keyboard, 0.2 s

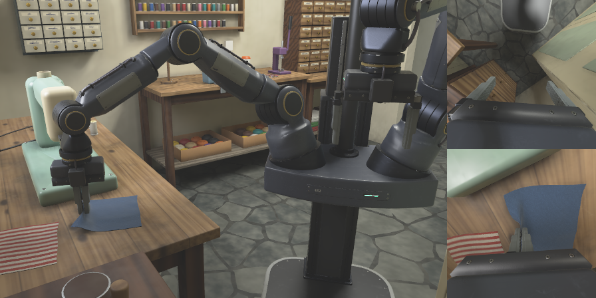R -335 435 786, -1 100 -1, 97 1 26, 3. L 265 215 638, 0 100 0, 97 0 -23, 110. Camera 463, 0 34 94, 100 0 0

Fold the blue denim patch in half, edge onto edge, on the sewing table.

R> d13 r21 w4 j2 x2
